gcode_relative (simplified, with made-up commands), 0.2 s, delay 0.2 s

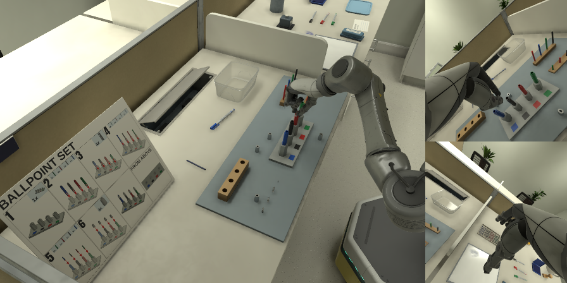R 605 -318 417, 0 0 -100, 100 0 0, 104, tips 9 -10 133, 25 112 135, 7 113 135, -11 113 131. L 562 233 171, 9 -3 -100, -96 25 -9, 0, tips 17 -40 134, 18 -58 135, 7 -47 75, -10 -44 67. Base. Camera 395 1125 865, 33 -65 -69, -89 -46 1

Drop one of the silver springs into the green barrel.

T1 G91 G1 X0.1 Y-0.5 Z-0.2
T2 G91 G1 X4.2 Y-37.2 Z-6.1 A0.0 B-0.5 C0.1 S0.2
